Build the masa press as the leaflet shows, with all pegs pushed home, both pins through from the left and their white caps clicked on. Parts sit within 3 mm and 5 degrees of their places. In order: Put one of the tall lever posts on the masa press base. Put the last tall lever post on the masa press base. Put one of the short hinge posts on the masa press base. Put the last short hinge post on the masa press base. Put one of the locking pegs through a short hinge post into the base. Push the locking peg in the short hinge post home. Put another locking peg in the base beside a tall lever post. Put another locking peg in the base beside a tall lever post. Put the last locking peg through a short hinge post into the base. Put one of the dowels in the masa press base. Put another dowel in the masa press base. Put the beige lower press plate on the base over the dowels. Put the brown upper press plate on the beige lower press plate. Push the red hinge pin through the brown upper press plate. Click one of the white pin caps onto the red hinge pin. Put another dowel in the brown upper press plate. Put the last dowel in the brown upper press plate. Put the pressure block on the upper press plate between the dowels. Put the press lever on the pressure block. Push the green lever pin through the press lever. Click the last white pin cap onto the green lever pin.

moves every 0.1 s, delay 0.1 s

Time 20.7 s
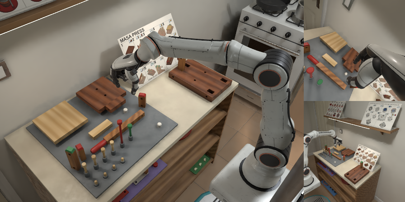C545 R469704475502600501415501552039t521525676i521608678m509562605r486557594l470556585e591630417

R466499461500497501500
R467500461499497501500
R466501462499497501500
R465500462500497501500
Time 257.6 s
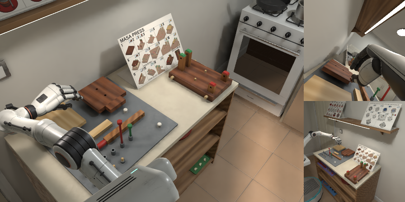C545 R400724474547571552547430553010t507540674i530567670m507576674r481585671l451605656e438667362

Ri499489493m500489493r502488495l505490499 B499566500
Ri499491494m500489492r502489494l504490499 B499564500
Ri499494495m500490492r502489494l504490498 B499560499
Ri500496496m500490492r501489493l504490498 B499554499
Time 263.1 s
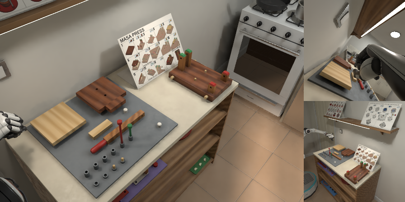C545 R365724438547571552547430553000t510564671i528551607m508554597r486554583l473544590e405667329

Rm500502496l501502497
Rt503505499i499499493m500502497l501502497
Rt501496501i499496500m500499505r500499505l501502497
Rt500488502i500497502m500500507r500499507l500502497
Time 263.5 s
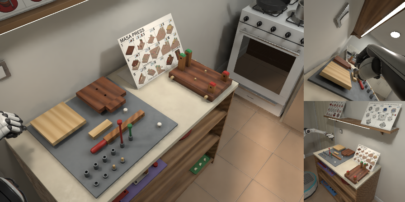C545 R365724438547571552547430553000t510565670i529553605m508556592r486554583l473546586e405667329

Rt498483504i502502507m501500507r500500507l500502497
Rt497481504i502503508m500501508r498500507l500502497
Rt497484503i502503508m499501508r498500507l500502497
Rt497486501i501504508m499501508r498500507
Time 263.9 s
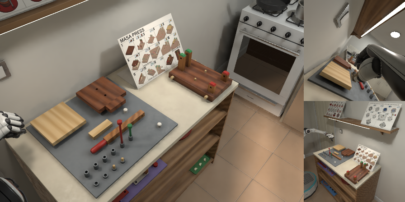C545 R365724438547571552547430553000t508544675i530554614m508555603r485553592l471548583e405667329

Rt497486500i500504508m500502508r498501507l501502497
Rt497485500i499504508m500502508r499501507l501502497
Rt497484500i499505508m500503508r499502507l501502498
Rt497484499i500505507m500503508r500502507l501502498
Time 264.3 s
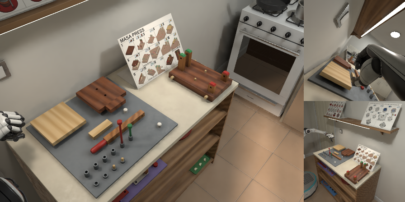C545 R365724438547571552547430553011t504526675i530558624m508557613r484554601l470551580e405667329

Rt497486499i500506508m500503508r500502508l501502498
Rt498491499i500506507m500504508r500503507l501502498
Ri500506507m500504508r500503508
Ri500507507m499505508r500503508
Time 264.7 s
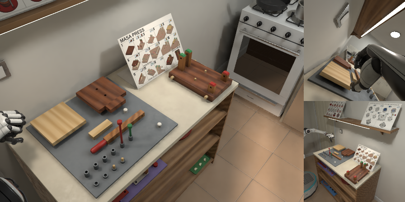C545 R365724438547571552547430553032t501510674i530566634m508562624r484557611l470553578e405667329

R501500500498500499500t500499500i500507507m499505508r500504507
R501500500495499497500t499494499i500507506m500506507r500504507
R502502500492499495500i500508506m500506507r500505507
R503502499489498493500t499497499i500508506m500506507r500505507
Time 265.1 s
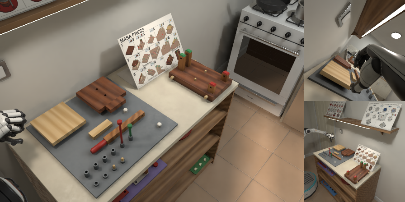C545 R365725438549572549545431557045t500506674i530575643m507569634r484561621l471553577e405668329

R502504499486498491500t500501500i500508505m499507507r500505507
R502504499485498490500t500503501i500506505m499507507r500506507
R502504499485497491500t501503501i500504504m500507507r500506507
R502504499484497491500i500503503m500508506r500506507
